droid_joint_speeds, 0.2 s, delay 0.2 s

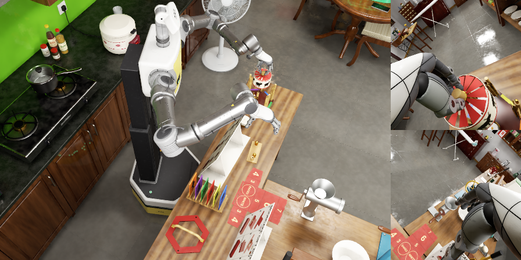R joints 70 96 -42 101 -88 79 -153, 558 -400 643, 0 0 -100, 100 0 0, 104, tips 9 -10 133, 25 112 135, 7 113 135, -11 113 131. L joints 29 62 -42 121 36 -68 53, 610 307 297, 0 0 -100, -99 11 0, 13, tips 16 -35 134, 25 -65 135, 6 -64 135, -11 -47 60. Torso joints 934. Base. Camera 388 -1394 1898, -7 60 -80, 99 13 1

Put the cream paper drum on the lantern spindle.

[0.00, 0.01, 0.00, 0.01, 0.00, 0.00, 0.01, 0.00, 0.000, 0.000, 0.000, 0.000, 0.000, 0.000, 0.000, 0.000, 0.000, 0.000, 0.000, 0.000, -0.17, -0.23, -0.10, -0.30, -0.31, 0.25, -0.03, 1.00, 0.000, 0.000, 0.000, 0.000, 0.000, 0.000, 0.000, 0.000, 0.000, 0.000, 0.000, 0.000, 0.000, 0.000, 0.000, 0.00]
